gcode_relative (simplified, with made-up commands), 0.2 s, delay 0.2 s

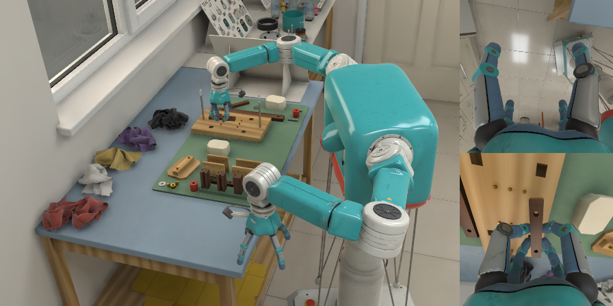R 471 -474 94, 1 0 -100, 86 52 1, 23, tips 0 -19 122, 18 0 122, 0 18 122, -19 0 122. L 384 397 221, 0 0 -100, 51 -86 0, 126, tips 0 73 123, 73 0 123, 0 -73 123, -73 0 123. Base. Camera 460 1419 1224, -1 -82 -57, -100 5 -6

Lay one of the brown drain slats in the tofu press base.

T1 G91 G1 X-8.4 Y-7.4 Z-10.7 A0.0 B0.0 C-1.3 S8.6
